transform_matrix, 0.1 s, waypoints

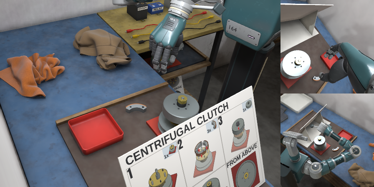R 471 -17 258, -1 0 -100, 98 21 -1, 49, tips 15 14 125, 24 76 126, 7 80 125, -10 40 66, -21 39 60. Base. Camera 1025 413 743, -54 -52 -66, -73 68 6
matrix: -0.214 0.977 -0.006 0.471 0.977 0.214 -0.005 -0.017 -0.003 -0.007 -1.000 0.258; gripper: 0.049; thumb: 0.015 0.014 0.125; index: 0.024 0.076 0.126; middle: 0.007 0.080 0.125; ring: -0.010 0.040 0.066; little: -0.021 0.039 0.060
base: 0.000 0.000 0.000

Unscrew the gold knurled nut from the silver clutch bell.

matrix: -0.296 0.955 -0.003 0.462 0.955 0.296 -0.005 0.032 -0.004 -0.004 -1.000 0.228; gripper: 0.043; thumb: 0.015 0.016 0.125; index: 0.024 0.073 0.126; middle: 0.007 0.075 0.125; ring: -0.010 0.040 0.067
